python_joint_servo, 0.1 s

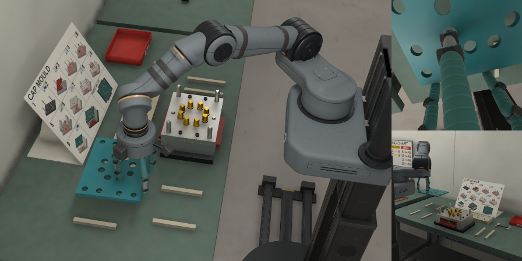R joints 52 -92 66 56 -18 67 -11, 538 189 173, 0 1 -100, 52 -85 -1, 88. Torso joints 923. Base. Camera 275 1118 1304, 9 -71 -70, -99 -16 4
arm.servo_j([0.916, -1.598, 1.158, 0.976, -0.313, 1.177, -0.192])
arm.gripper.move(0.088)
torso.move(0.923)
base.move(0.000, 0.000, 0.000)

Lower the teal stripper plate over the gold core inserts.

arm.servo_j([1.036, -1.688, 0.986, 1.201, -0.319, 1.114, -0.184])
arm.gripper.move(0.079)
torso.move(0.892)
